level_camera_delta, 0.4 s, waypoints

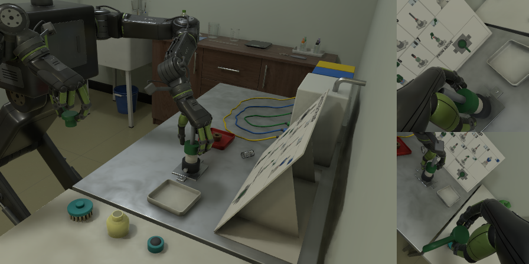R -276 338 716, -1 100 1, 98 1 -20, 30, tips 15 23 125, 24 68 126, 6 69 125, -10 43 56, -22 42 51. L 15 478 843, 0 100 0, -77 0 63, 56, tips 15 -11 125, 24 -82 125, 6 -83 125, -10 -40 66, -21 -39 59. Base. Camera 563, 3 46 89, 100 -7 0

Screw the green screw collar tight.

R500500499500499499484t502519496i498490497m500492498r500500500l500500500 L500500498501409499501t500500500i500500501m500500500r500500500l500500500 B500500500
